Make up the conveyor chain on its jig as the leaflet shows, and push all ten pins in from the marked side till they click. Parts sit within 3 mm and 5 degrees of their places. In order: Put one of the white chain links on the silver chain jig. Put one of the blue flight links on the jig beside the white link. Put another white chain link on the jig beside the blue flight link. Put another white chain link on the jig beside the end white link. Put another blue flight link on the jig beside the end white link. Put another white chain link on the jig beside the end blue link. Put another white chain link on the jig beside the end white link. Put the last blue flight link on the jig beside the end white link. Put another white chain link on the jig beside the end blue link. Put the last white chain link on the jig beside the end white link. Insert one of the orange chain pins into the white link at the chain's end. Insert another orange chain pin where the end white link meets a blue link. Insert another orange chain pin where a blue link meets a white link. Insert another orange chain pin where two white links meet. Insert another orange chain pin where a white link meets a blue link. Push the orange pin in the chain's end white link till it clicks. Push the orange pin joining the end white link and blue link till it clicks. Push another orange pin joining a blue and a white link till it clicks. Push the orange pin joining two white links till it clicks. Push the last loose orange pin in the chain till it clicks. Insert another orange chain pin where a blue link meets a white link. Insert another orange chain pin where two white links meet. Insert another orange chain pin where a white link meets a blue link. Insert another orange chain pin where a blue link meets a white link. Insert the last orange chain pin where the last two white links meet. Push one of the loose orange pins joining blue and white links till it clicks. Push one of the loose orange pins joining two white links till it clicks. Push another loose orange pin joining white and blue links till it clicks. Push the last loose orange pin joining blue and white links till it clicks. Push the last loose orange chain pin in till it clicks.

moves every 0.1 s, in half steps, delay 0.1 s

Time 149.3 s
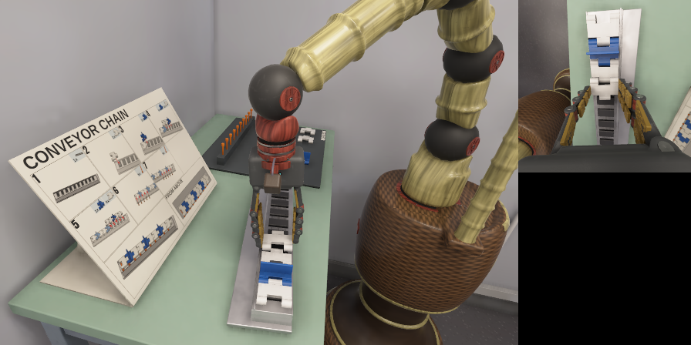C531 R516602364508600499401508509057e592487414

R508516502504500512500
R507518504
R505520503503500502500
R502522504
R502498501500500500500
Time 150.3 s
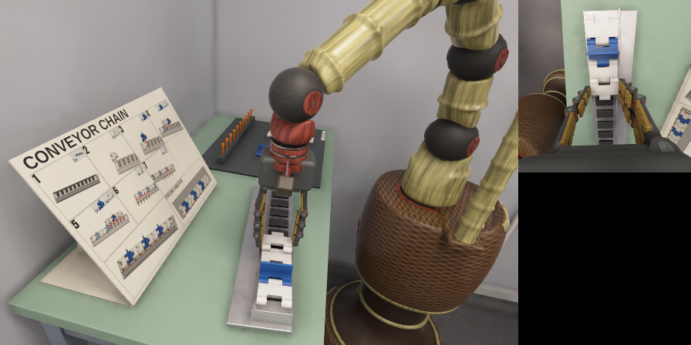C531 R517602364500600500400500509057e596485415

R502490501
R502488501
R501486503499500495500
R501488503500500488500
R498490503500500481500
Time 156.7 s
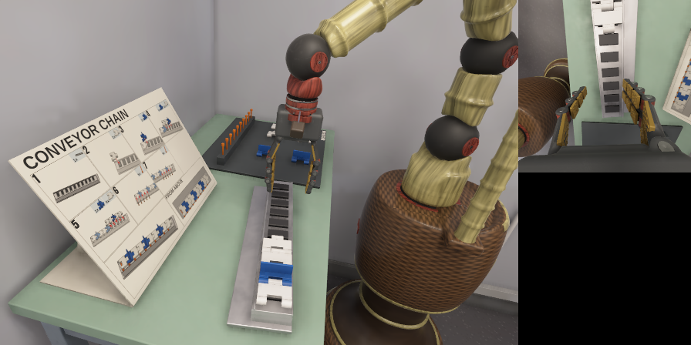C531 R526595402499600499401500513076e613476434

R534504626502504501500
R533504624502504501500
R533502624503504499500
R532502626503504499500
R532504626503504499500
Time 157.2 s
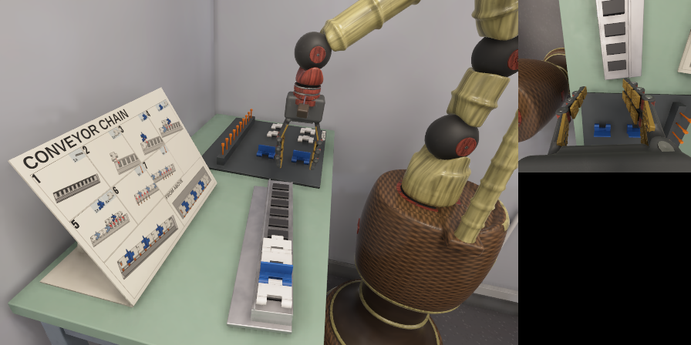C531 R533596434499600499401500517076e623473442

R532502626503504499500
R530502621503504499500
R528502610503504499500
R523504591
R518508571503502499500
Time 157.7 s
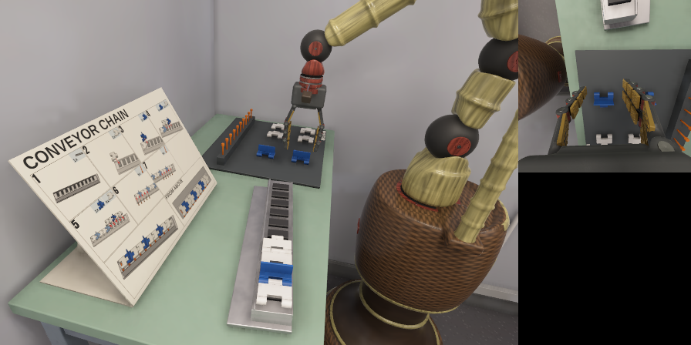C531 R541598465499600498402500520076e628473447

R512516549
R508524530
R503520514
R502512504
R502504501
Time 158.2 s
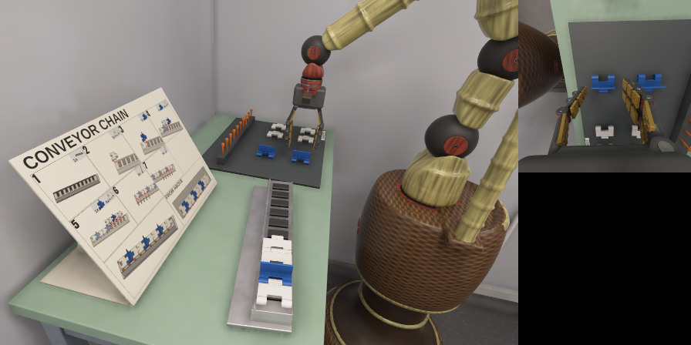C531 R543602476500600499402500521076e625474449

hold
hold
hold
R503506502
R506518501500502500500
R508536502
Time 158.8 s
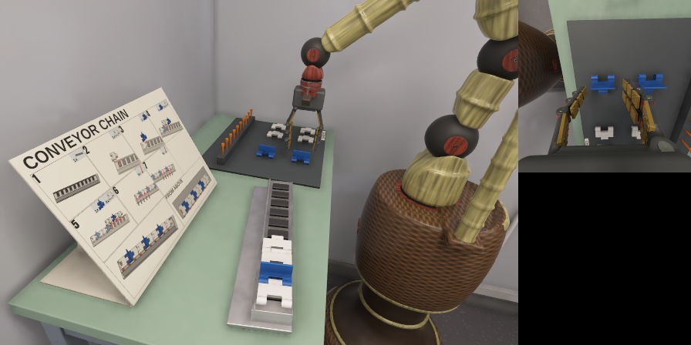C531 R543604476500600499402500521076e624474449

R509546505500504500468
R507540504
R505526503
R504512500
hold
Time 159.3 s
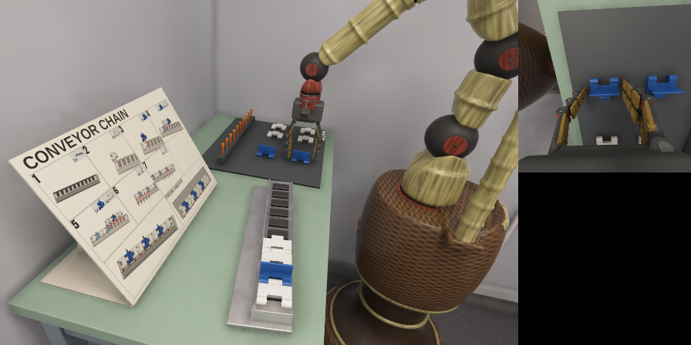C531 R544614477500600499403500523076e619476451

hold
hold
hold
hold
hold
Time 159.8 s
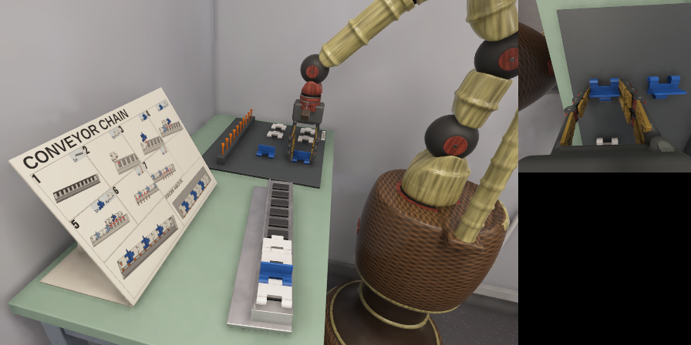C531 R545614477500600499403500523057e619476451

R502484501
R502466501
R502442501
R500428496
R494434478
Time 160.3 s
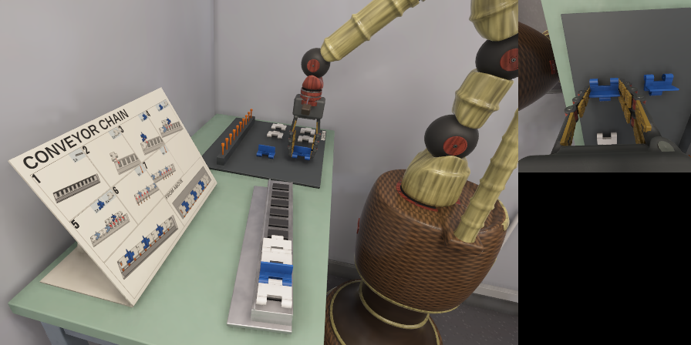C531 R545609477500600500403500523057e623475450

R491454457499498497500
R483476434499498495500
R477488414499496495500
R472492390497496493500
R470490375496496495500
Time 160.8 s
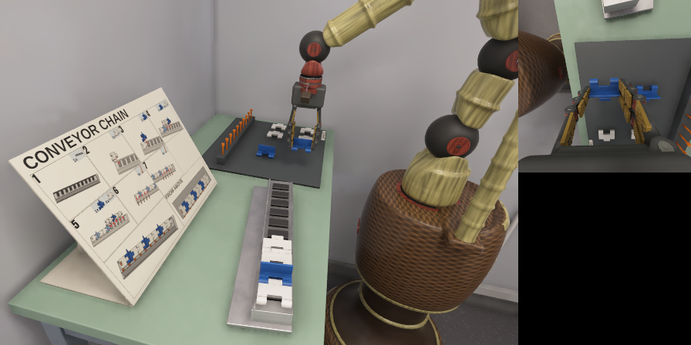C531 R541598464502600500402502522057e626473447

R469490369497496493500
R467490368495494492500
R467492368495494492500
R467492368494496494500
R467490368494496494500
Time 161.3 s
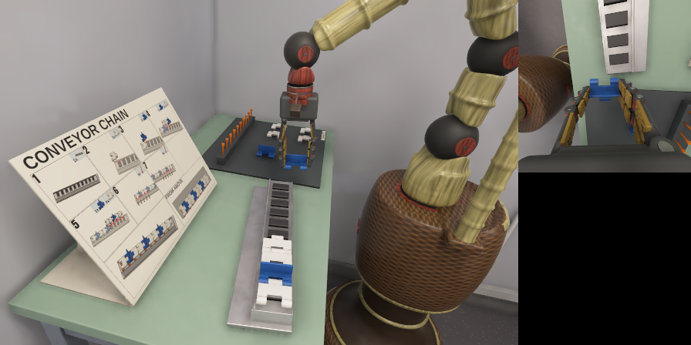C531 R532596431509600500402509517057e616475441

R467490368494494494500
R469490369495494492500
R469492369497496493500
R469492377496496495500
R472494388496496495500
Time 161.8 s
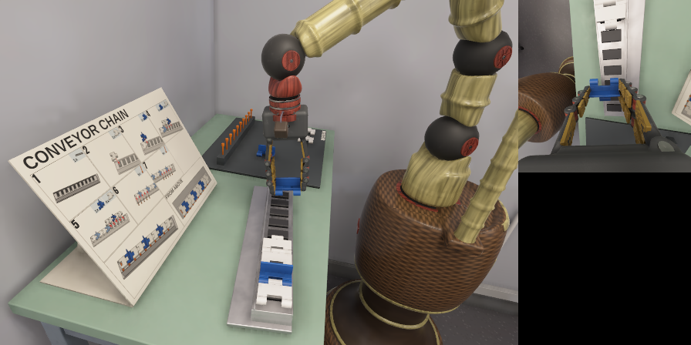C531 R523594397515599499402515513057e601479430

R477504409496498495500
R482516433497498498500
R489528461497498498500
R495530481
R499524495
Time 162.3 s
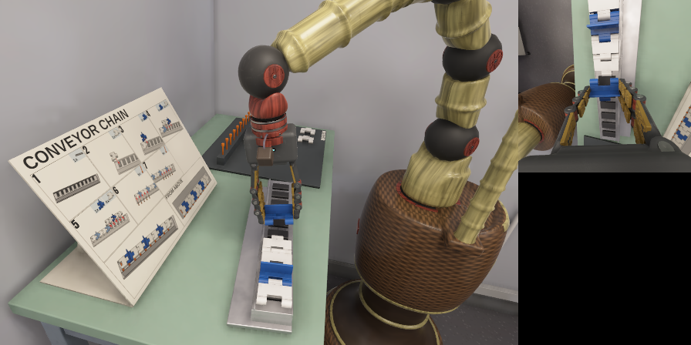C531 R517597375519598498402519510057e590486419

R500514500
hold
R502500501
hold
hold
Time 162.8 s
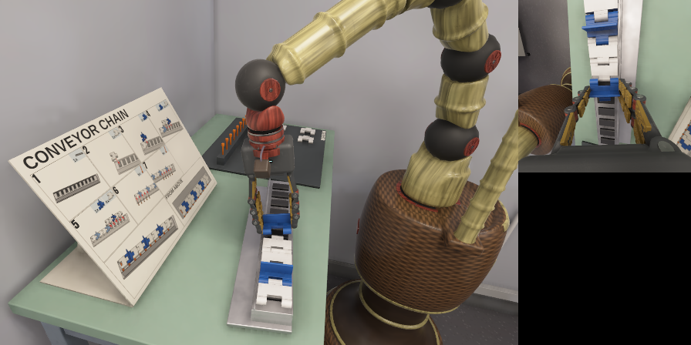C531 R516601374519598497402519510057e588487418

hold
R503500502
R506504501
R506506501
R504502500
R506500501
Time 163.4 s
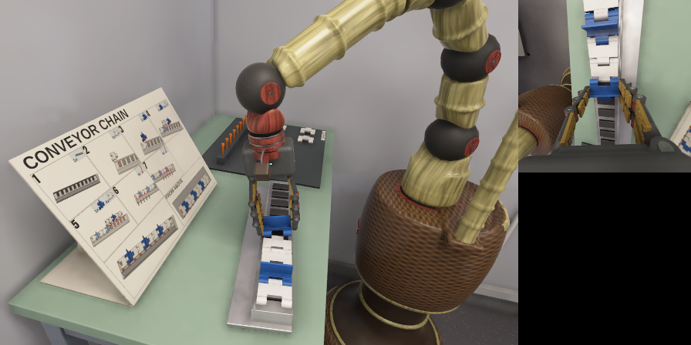C531 R517603374519598497402519510057e588488418

R509498501
R509498501500500507500
R506500501501500514500
R506500501501500517500
R506500501501500517500
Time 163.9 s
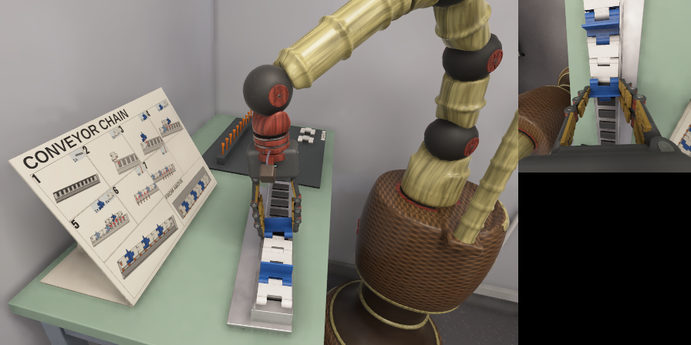C531 R518604374514599498401514510057e591486418

R504502500502500515500
R504504500501500514500
R504504500501500510500
R504502500500500507500
R502500501
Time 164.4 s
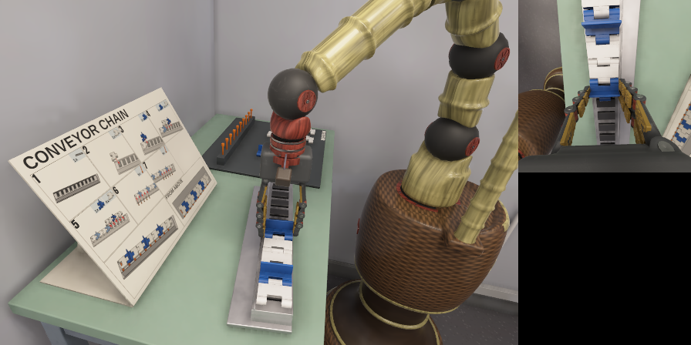C531 R518605374501600499401501510057e597484419

R500500500
R499500502
R499500502
hold
R503500502500500500519
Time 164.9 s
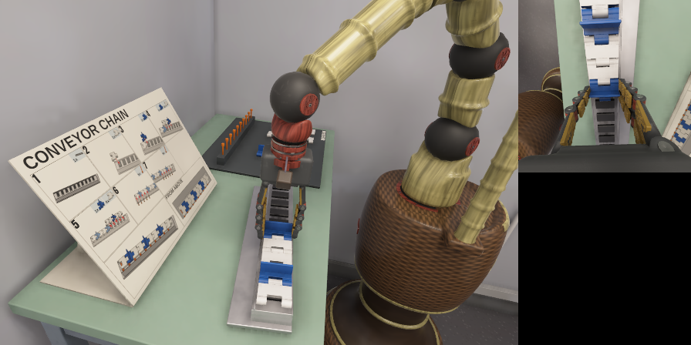C531 R518606374500600499400500510057e597484419

hold
hold
hold
hold
hold
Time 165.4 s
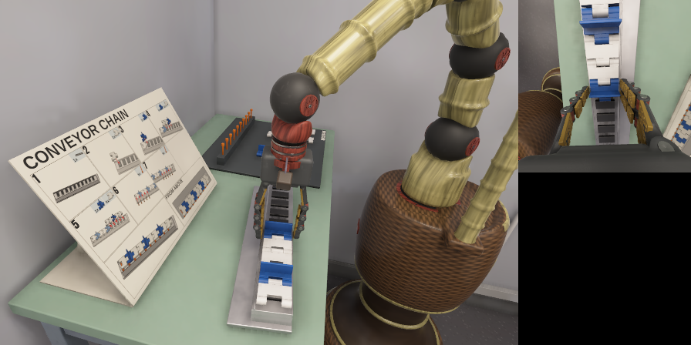C531 R518607374500600499400500510074e597484419

hold
hold
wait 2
R502484501
R503468502
R502446504
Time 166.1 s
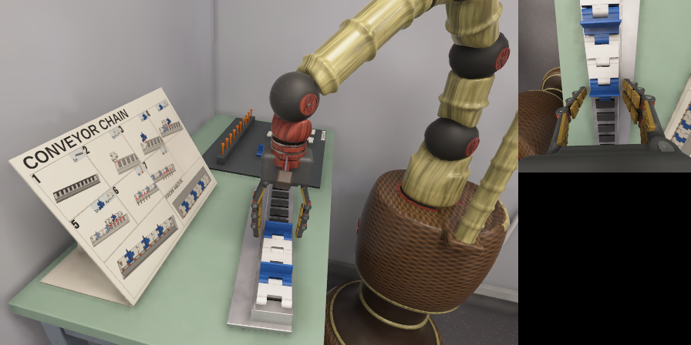C531 R518605374500600499400500510076e597484419

R504434509
R509442524
R514464543500502500500
R519484570
R523496593500502500500
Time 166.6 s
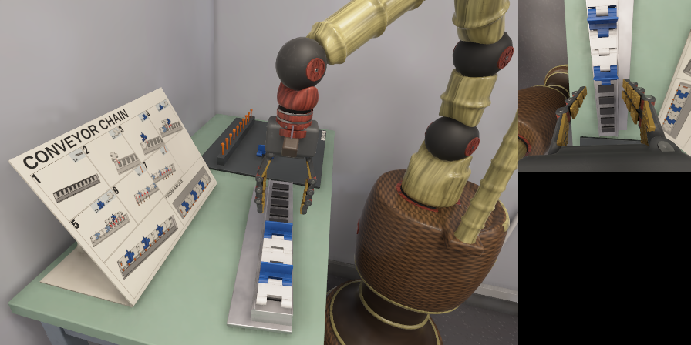C531 R520594380500600499401500511076e603479424

R528500612500502500500
R531500623503504499500
R532500629503504499500
R534500630503504499500
R536500631
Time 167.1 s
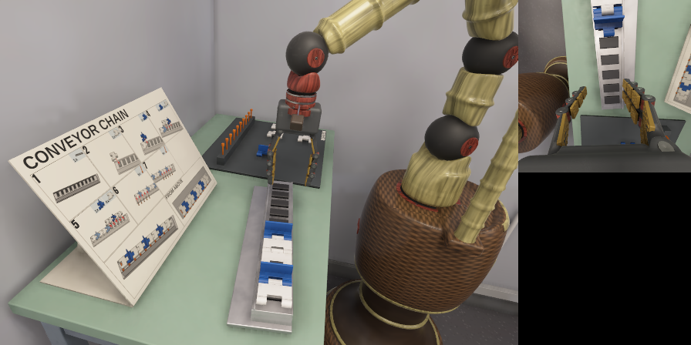C531 R527594410500600498401500513076e614475436

R537500632503504499500
R535500633
R535502633503504499500
R533502632503504499500
R534502630503504499500
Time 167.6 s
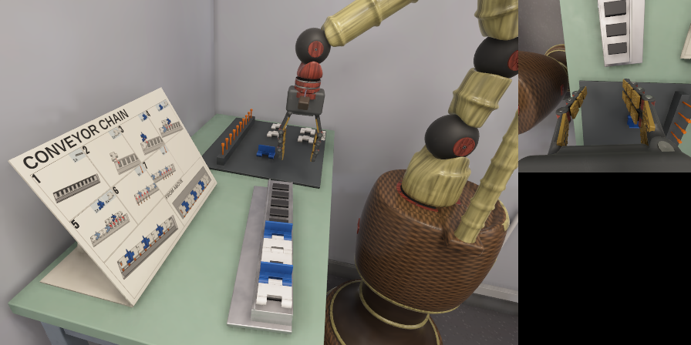C531 R535595444500600498401500517076e625473444

R533502632
R535502633504504500500
R535502633504504500500
R535502633
R533502632503504499500
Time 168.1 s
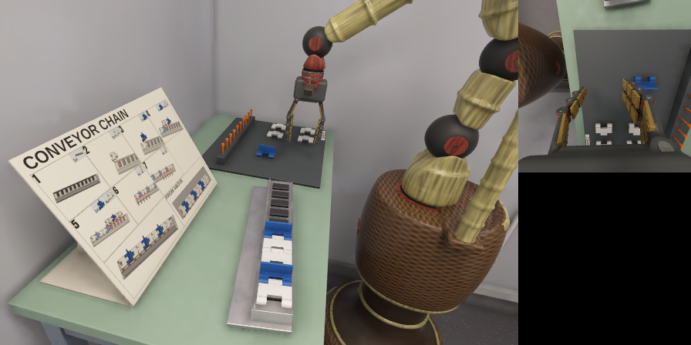C531 R545597481499600498402500520076e628473449

R533502632
R533502627504504498500
R531502619
R526504600504502500500
R520508580504502500500
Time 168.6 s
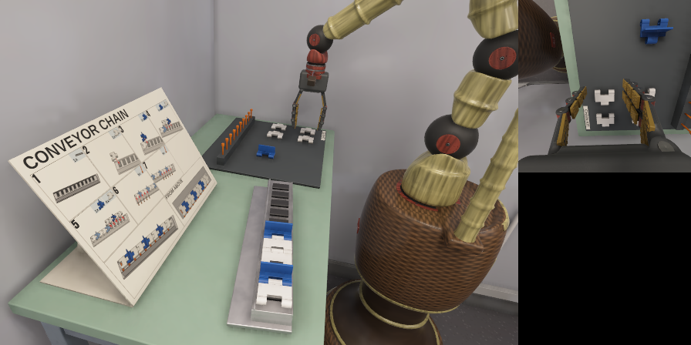C531 R552598509500600498403500522076e624474456

R515518553
R508522533
R503522514
R502514504
hold
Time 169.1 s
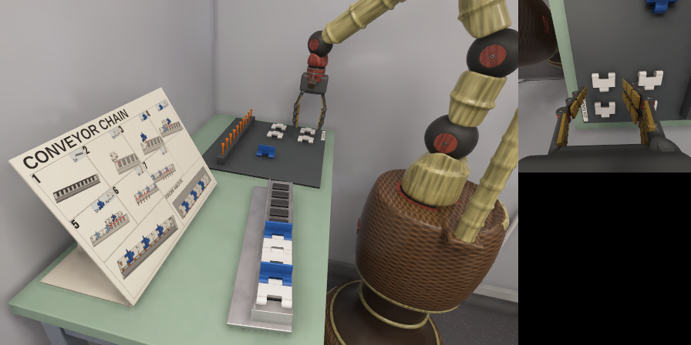C531 R554603519500600499403500523076e620476462

hold
hold
R501498498
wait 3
R502498497
hold
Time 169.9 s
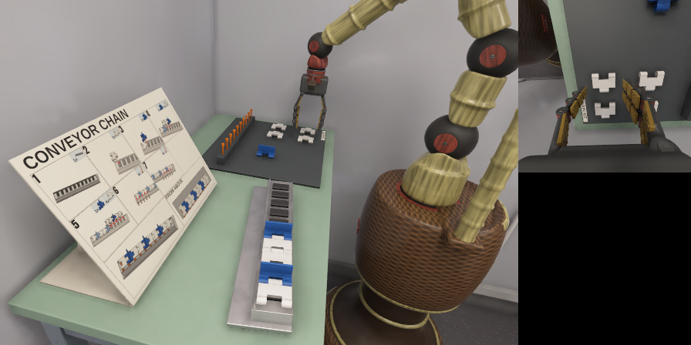C531 R554603519500600499403500523076e620476462

R501496498
hold
hold
R503508499
R503518499
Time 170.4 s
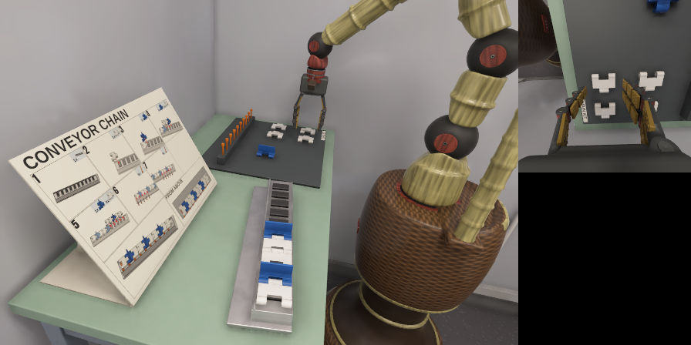C531 R554604519500600500403500523076e620476462

R503536499
R503544499500500500468
R504540498
R503526499
R503510499
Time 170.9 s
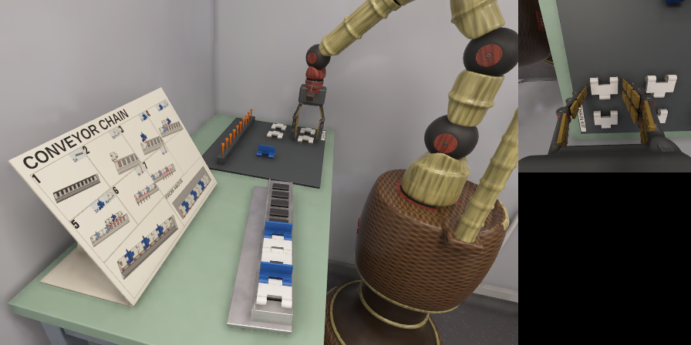C531 R554613519500600499403500523074e616478465

hold
hold
hold
hold
hold
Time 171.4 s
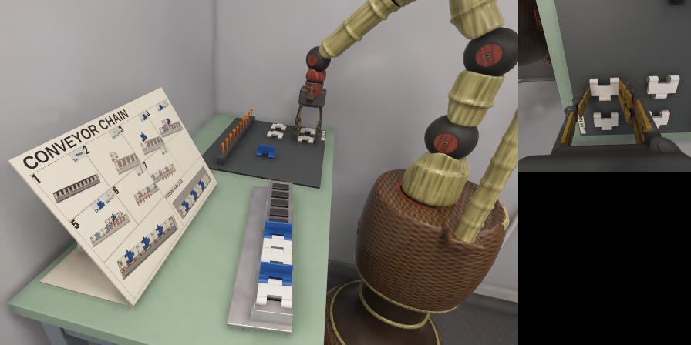C531 R555614519500600499403500523057e616479466

hold
R502484501
R502470501
R501444498
R501430494
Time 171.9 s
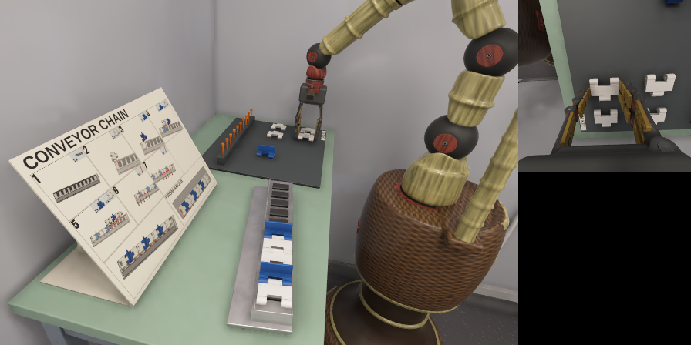C531 R555611519500600499403500523057e617478465

R495432481
R489450463499500497500
R485472440
R480488420498498496500
R476494400498496496500
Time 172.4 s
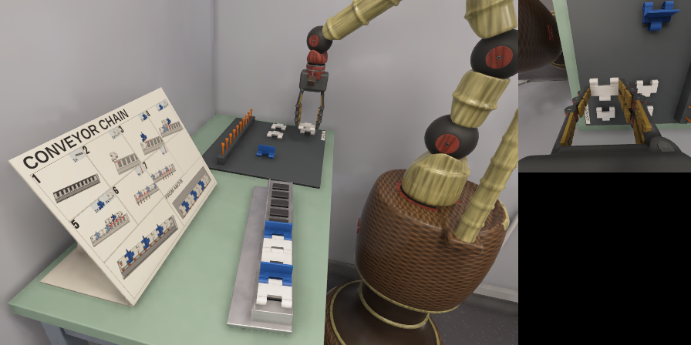C531 R552598510501600500403501523057e623474458

R471494385498496496500
R467492376498496496500
R467492373496496495500
R467492373496496495500
R467492373496496495500
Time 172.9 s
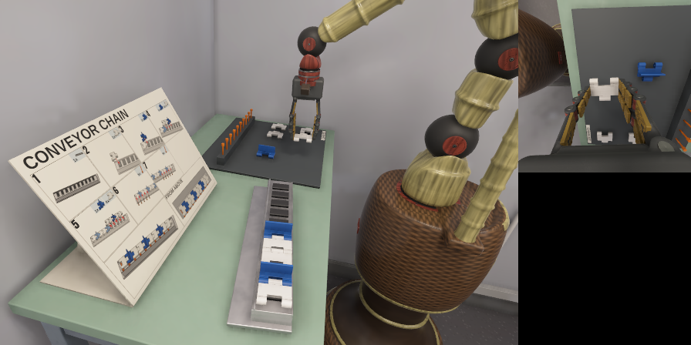C531 R544597480506600500402506520057e624473450

R468492371495498497500
R468494371495498497500
R468492371495496497500
R467492373496496495500
R468492374494496494500
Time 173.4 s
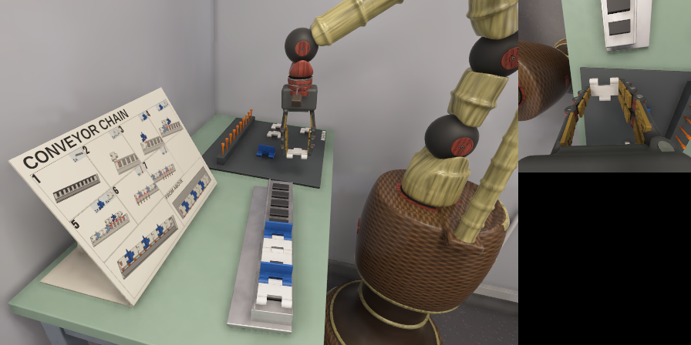C531 R534595443510599500402510516057e617474444

R467492373494496494500
R465492372
R466492370496498495500
R468492371496496495500
R467494376496496495500
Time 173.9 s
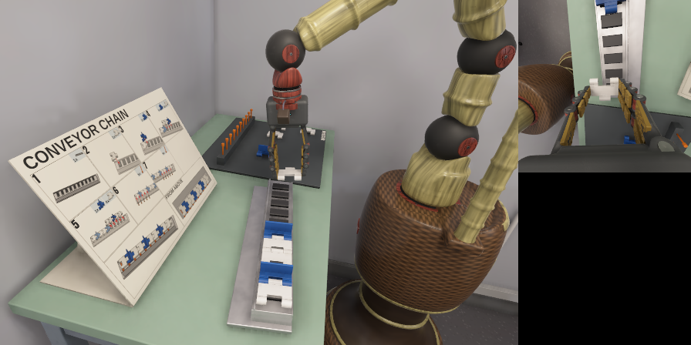C531 R525594413515599499402515513057e607477437

R470496386
R475500398495498497500
R481510419497498498500
R485518440497498498500
R491526464
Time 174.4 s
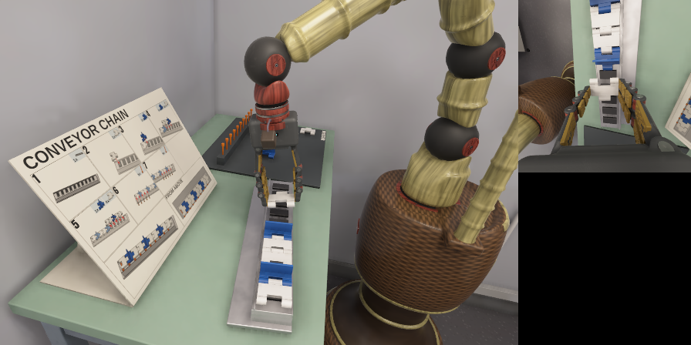C531 R518595387518598498402518511057e595482426

R495528481
R499522495
R500512500500500500500
R503504502
hold
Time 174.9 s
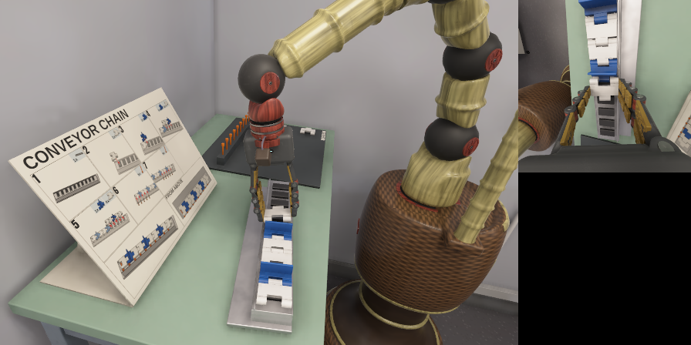C531 R517601383519598497402519510057e590485422

hold
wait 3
R502496504
hold
hold
hold
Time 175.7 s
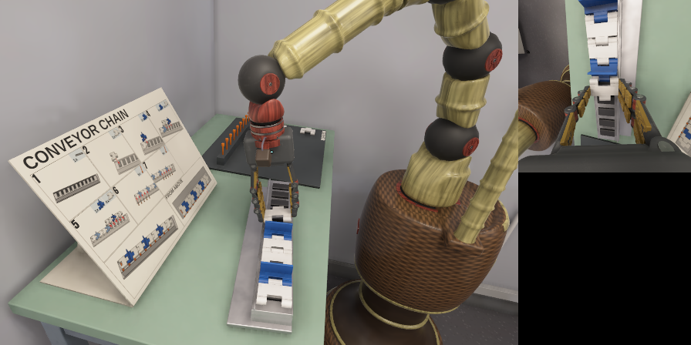C531 R517601384519598497402519510057e590485422

hold
R503500502
R503504502
R505506503
hold
R506500501
R509498501499500502500
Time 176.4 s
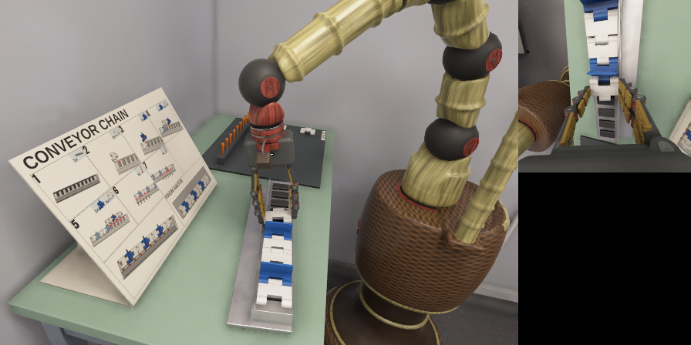C531 R518603384519598497402519510057e590486422

R509500501500500507500
R506498501502500513500
R506498501501498517500
R504500500501498517500
R504502500501500517500
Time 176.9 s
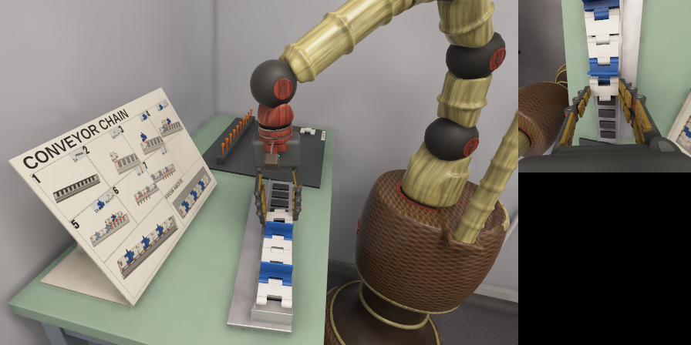C531 R519603384512599498401512510057e595484423

R504504500501500514500
R504502500500500512500
R503502502500500507500
R502502501
R502502501
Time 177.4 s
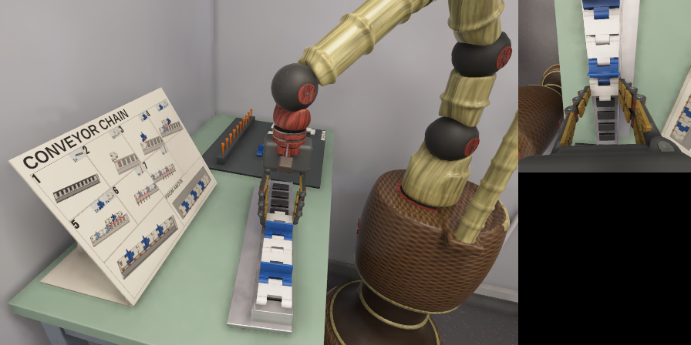C531 R519605384500600499400500510057e600482424

R499500502
R498500503
R501500503
R502500501502500501519
hold
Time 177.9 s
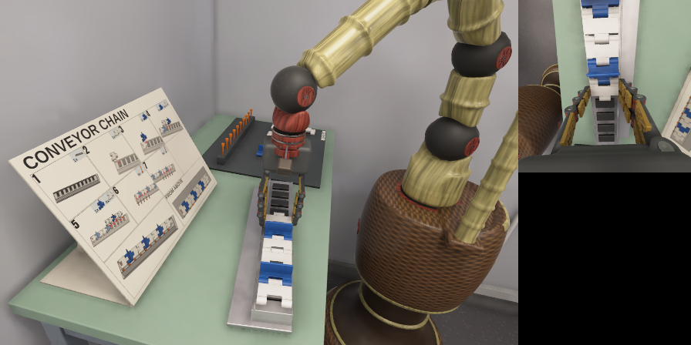C531 R519606384500600499400500510057e599482424

hold
hold
R502500504
hold
hold
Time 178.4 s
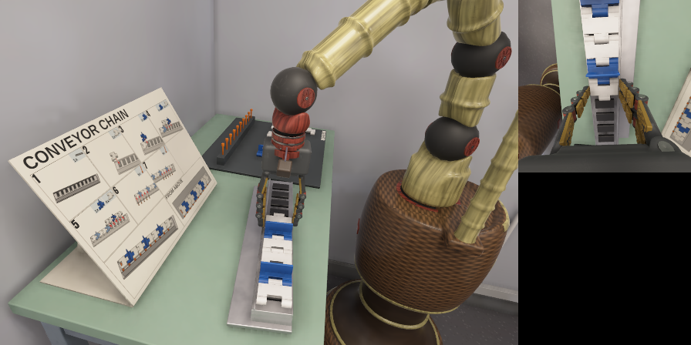C531 R519607384500600500400500510069e599482424

hold
hold
hold
R502484501
R503470502
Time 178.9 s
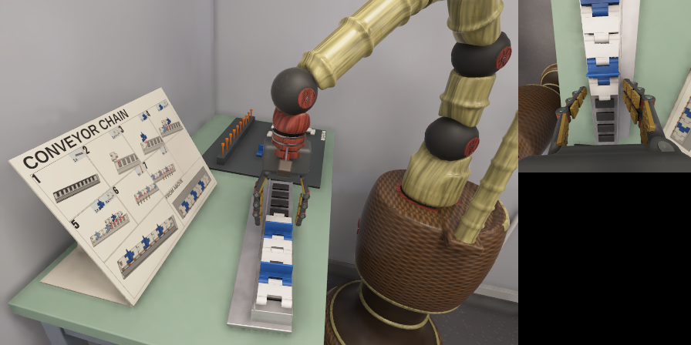C531 R519606384500600500400500510076e599482424

R505448503
R505438508
R503442523499502502500
R503462542
R505484566
